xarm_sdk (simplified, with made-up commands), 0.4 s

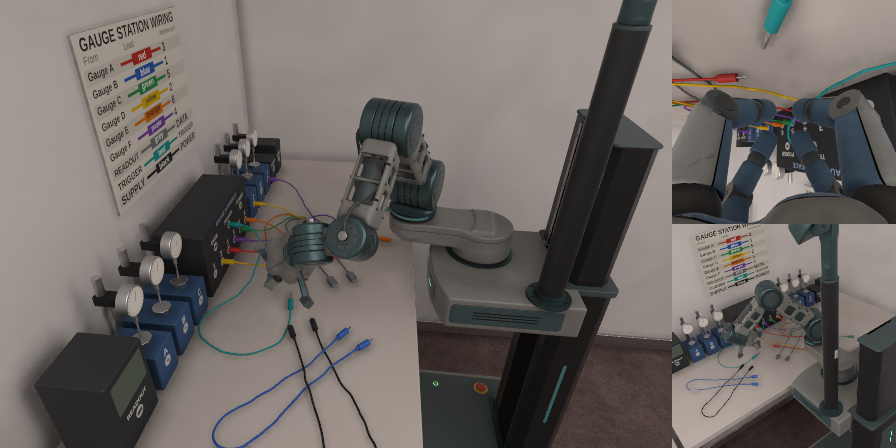R 522 134 948, 42 -63 -65, 84 0 55, 28, tips 0 -24 157, 24 0 158, 0 24 158, -24 0 158. Base. Camera 287 956 1566, 11 -85 -52, -99 -13 0
arm.set_servo_cartesian([521.7, 133.8, 948.2, 140.0, 32.0, 66.0])
arm.set_gripper_position(150)
arm.move_thumb(0.0, -23.8, 157.4)
arm.move_index(24.3, 0.0, 157.8)
arm.move_middle(0.0, 23.5, 157.9)
arm.move_ring(-23.8, 0.0, 157.6)
base.move(0.0, 0.0, 0.0)

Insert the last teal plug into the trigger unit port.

arm.set_servo_cartesian([489.1, 177.3, 914.7, 141.8, 31.8, 46.6])
arm.move_thumb(0.0, -24.3, 157.3)
arm.move_index(24.3, 0.0, 157.9)
arm.move_ring(-23.5, 0.0, 157.9)
